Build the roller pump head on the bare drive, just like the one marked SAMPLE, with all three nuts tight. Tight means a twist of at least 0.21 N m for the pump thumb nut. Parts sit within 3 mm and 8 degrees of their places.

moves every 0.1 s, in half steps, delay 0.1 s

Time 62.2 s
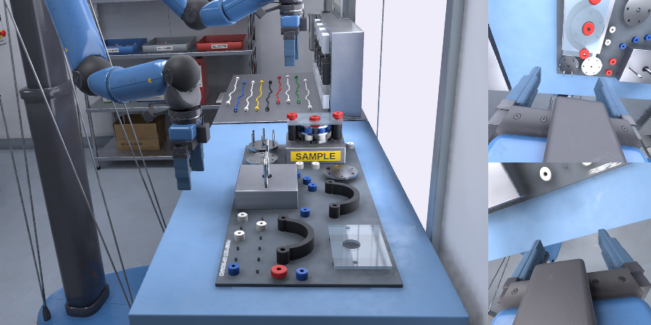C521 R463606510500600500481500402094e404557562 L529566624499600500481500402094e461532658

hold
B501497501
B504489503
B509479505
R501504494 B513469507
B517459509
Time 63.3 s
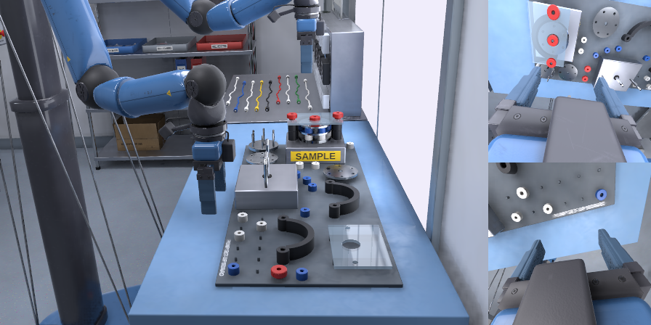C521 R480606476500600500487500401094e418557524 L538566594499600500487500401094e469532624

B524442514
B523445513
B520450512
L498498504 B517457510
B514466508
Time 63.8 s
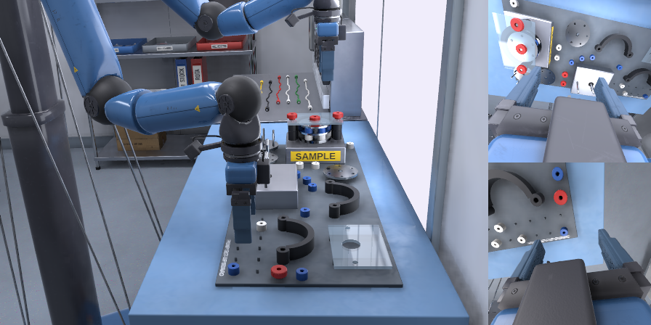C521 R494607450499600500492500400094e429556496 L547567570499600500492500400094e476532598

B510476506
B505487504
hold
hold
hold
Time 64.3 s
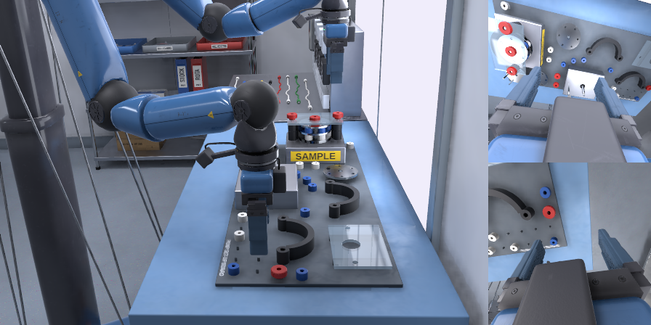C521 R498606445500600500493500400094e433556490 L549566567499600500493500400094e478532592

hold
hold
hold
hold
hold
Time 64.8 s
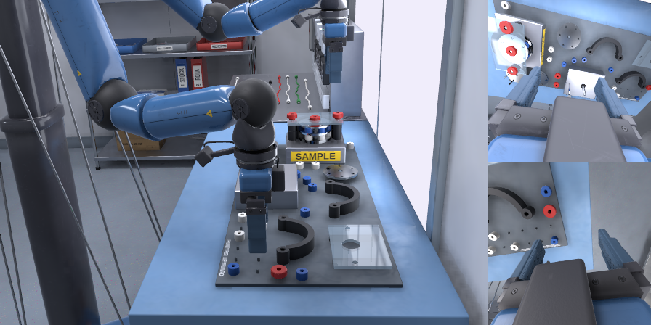C521 R498607445500600500493500400094e433557490 L549566566499600500493500400094e478532592

hold
L488510516
L477524529
L466540546
L457550561
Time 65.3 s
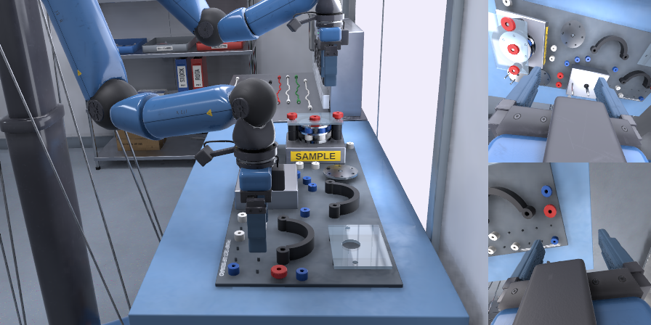C521 R498606445500600500493500400094e433557490 L545571572499600500493500400094e473538596

L450554569
L448552570500502500500
L448554570
L449558568
L449556568
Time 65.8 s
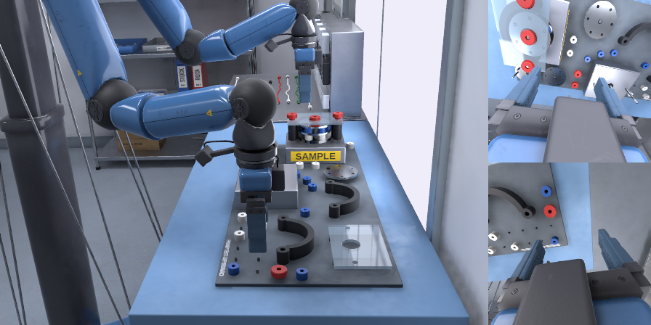C521 R498606445500600500493500400094e433557490 L531587592500600499492499400094e456551607

L450554569
L451554567
L451556567
L450556569
L449554567500502500500
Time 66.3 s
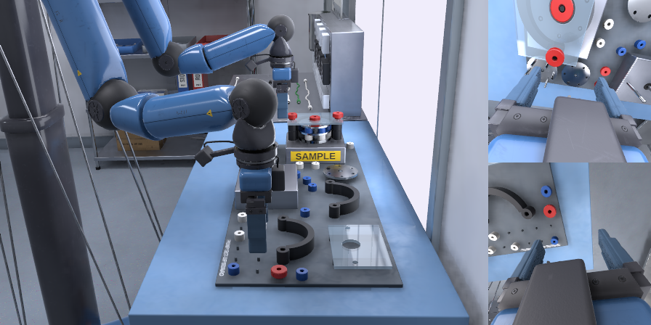C521 R498606445500600500493500400094e433557490 L517602610499600499492499400094e439558614

L450554565
L453554564
L464546547
L478536527
L490520511
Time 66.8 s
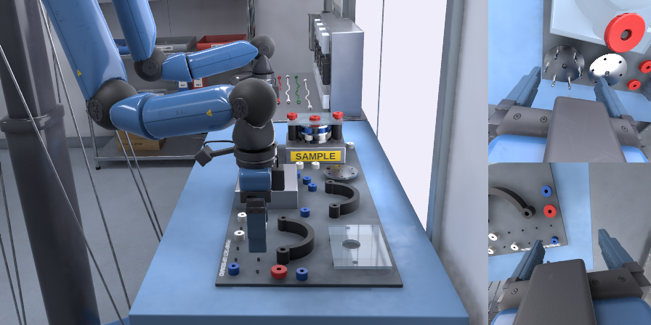C521 R498606445500600500493500400094e433557490 L507615624499600499491499400094e428561616

hold
hold
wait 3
L500498500
hold
hold
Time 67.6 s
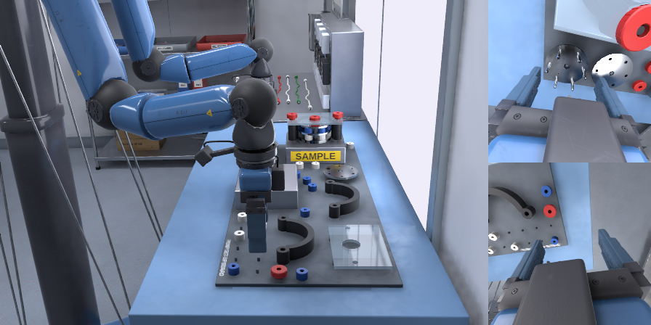C521 R498606445500600500493500400094e433557490 L506616625499600499491499400094e428561616

hold
L498512508
L496526512
L497538510
L498544504
L500540500
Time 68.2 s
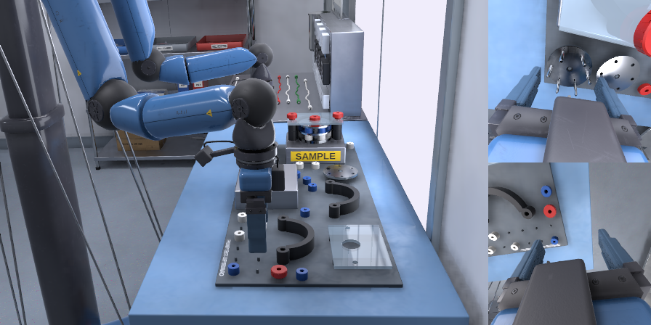C521 R498606445500600500493500400094e433557490 L506622627499600499491499400094e427561617

L500532500
L500518500
hold
hold
L500500500500500500475
hold
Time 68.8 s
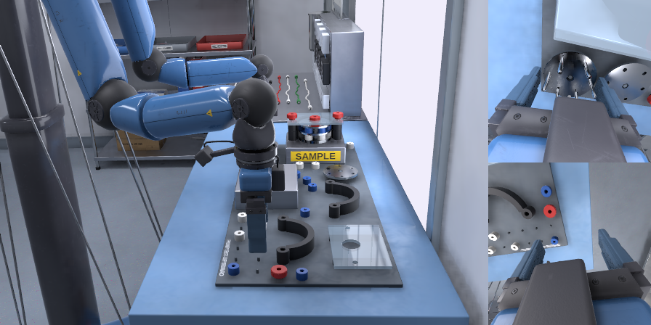C521 R498606445500600500493500400094e433557490 L506628627499600499491499400094e428561617

hold
hold
hold
hold
hold
hold
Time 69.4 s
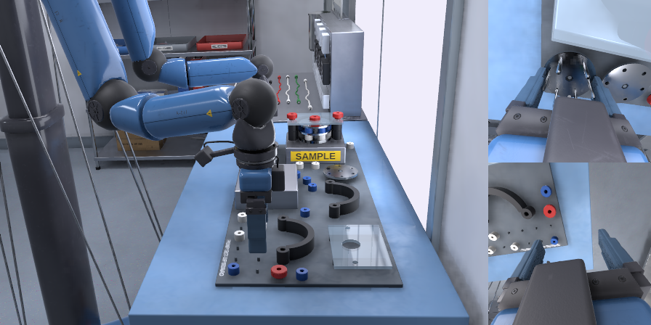C521 R498606445500600500493500400094e433557490 L506628626499600499491499400078e428561617

R500504500 L499504502
R500514500e500514500 L499514502e498514499
R500522500e500526500 L499524502e498526499
R501518503e500524500 L499530502e498524499
hold
hold
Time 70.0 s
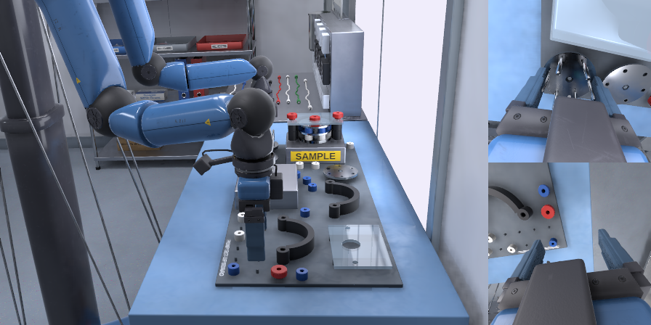C521 R497610445500600500493500400094e432560490 L506629626500600500491500400077e428565617

hold
hold
R500506518500498500460 L496506503
R495512538500494500460 L498482504
R488520561499490502460 L499442502
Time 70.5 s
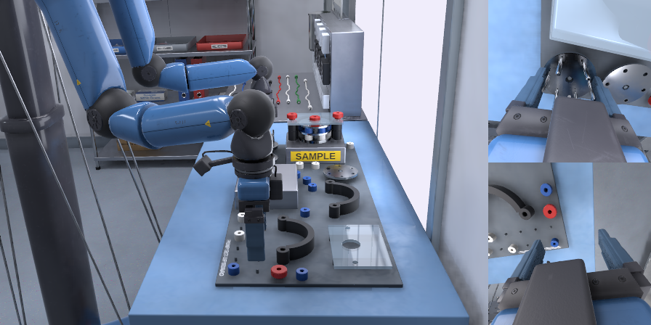C521 R497612449500600500495500400094e430562492 L506628626499600499491499400078e427565617

R480524577500488500500 L501408498
R475526583501488498500 L499396484501504498500
R474528585501488498460 L498400468500512500500
R475532586500486500464 L499430439500522500500
R479534588500486500500 L502462414500532500500
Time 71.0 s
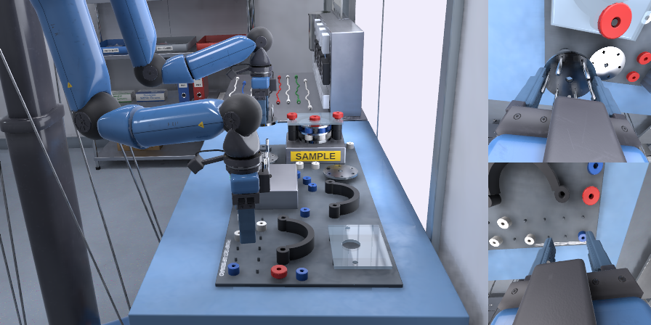C521 R491619472500600499507499400054e418565503 L506605619500600500482500402078e429565616

R480532586502486501500 L502482401500536500500
R479530579502488501500 L501488398499536502500
R483528556500492500500 L500490400499538502500
R489524532501494498500 L501490398498538499500
R495514515 L499490397498538499500
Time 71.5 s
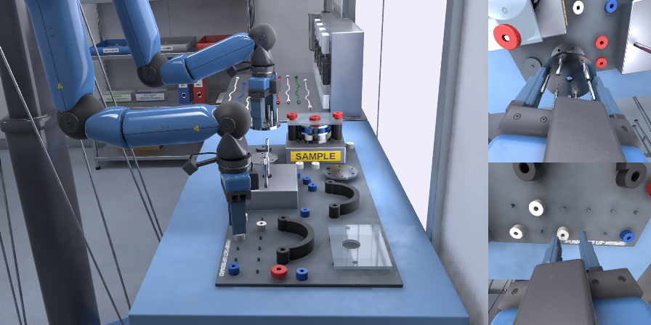C521 R487627489500600499517499401032e409566507 L506602593499600501450500413078e432564610

L499490397498538499500
L500488395498536499500
R501500498 L498490394500536500500
L498488396500538500500
L498488387496540500500
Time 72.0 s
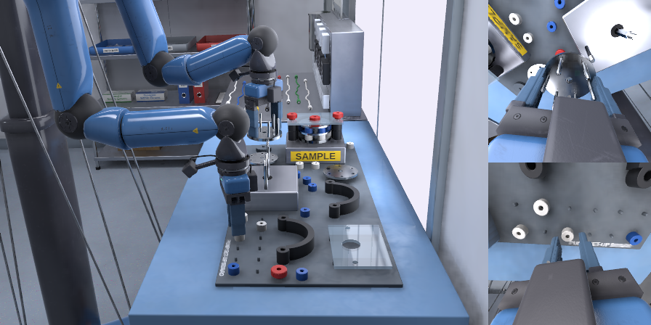C521 R487628490500600499517499402032e409566507 L506601566499600502423501436077e439561601

L498488387496538500500
L498492390493536501500
L501510425496524500500
L501526467500512500500
L496526494
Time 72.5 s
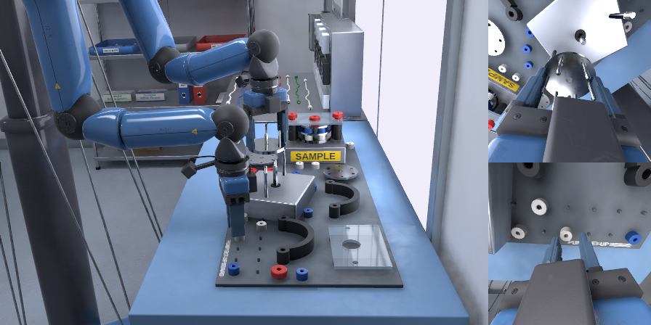C521 R486628489500600500517500401032e409566507 L506601544502600502410503457078e444558592

hold
hold
hold
hold
hold
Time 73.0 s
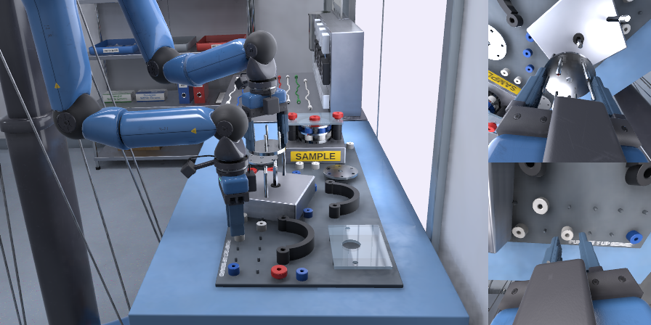C521 R486628490500600500517500401032e409566507 L506601544503600501409503458078e443558592

R504500500
R506500501
hold
hold
hold
R502478501 L496500507
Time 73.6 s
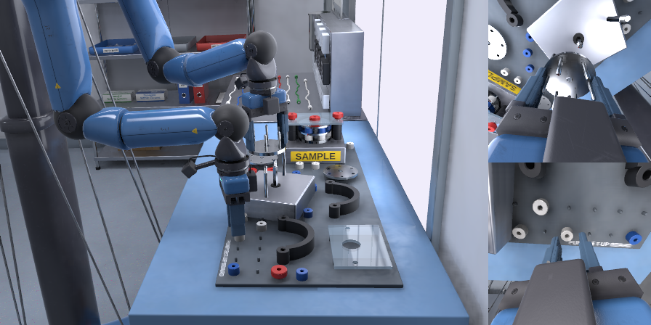C521 R487628490500600500517500401032e409566507 L506601544503600501409503458078e443558592

R502452501 L497480510
R504424504500502500500 L504468520
R510408512500506500500 L506468534
R522414537500514500500 L503480562
R535432564501524503500 L505492585
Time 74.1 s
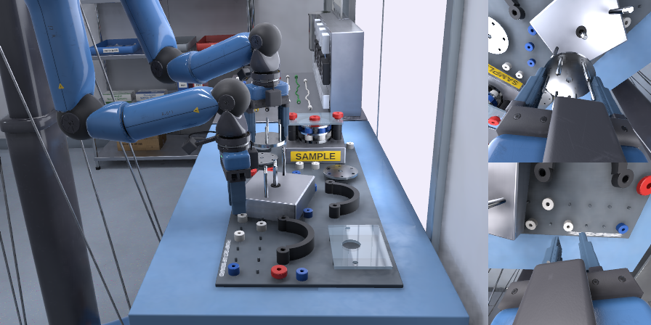C521 R489610492500600499514499401032e412566506 L507596550499600501409499458078e444559595

R547454581501532503500 L508502597
R555472592500536500500 L511508599
R556478594500536500500 L511512595500500500500
R555478592502536501500 L510514588
R554482589503538499500 L508512571
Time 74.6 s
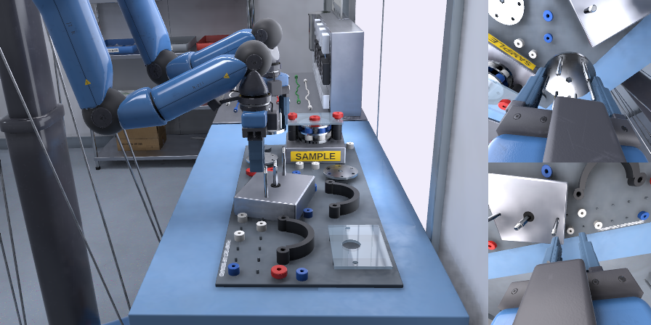C521 R502600515499600499483499402032e429563510 L509598576498600500409499458078e439562605

R548492584501534498500 L506506547
R530514553501522498500 L502500523
R512534521 L499498506
R503530504
hold
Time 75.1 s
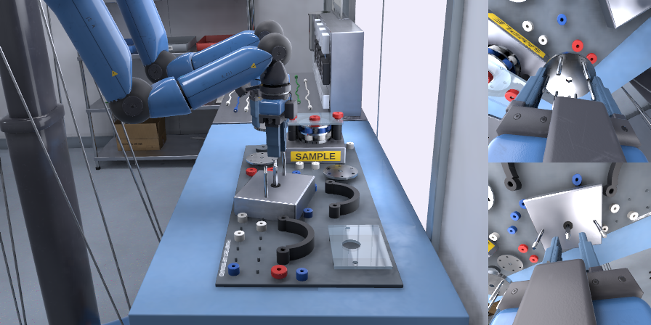C521 R511603530499600500463499407032e435561514 L510600585499600500409499458078e438562607

R498500499500500500500
hold
R499502502
R496514503
R493526505
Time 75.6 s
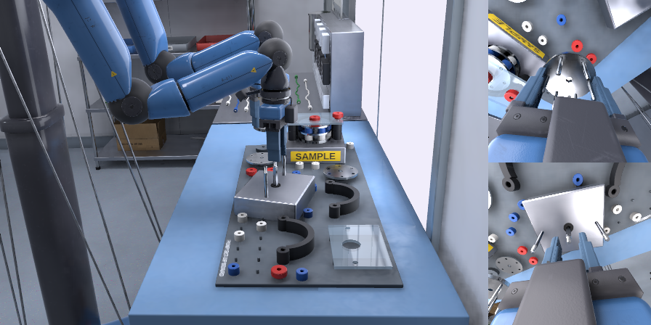C521 R511604530499600500462499407032e435561514 L510600585499600500409499458078e438562607

R492536507
R493542505
R496542503
R497538501
R497534501
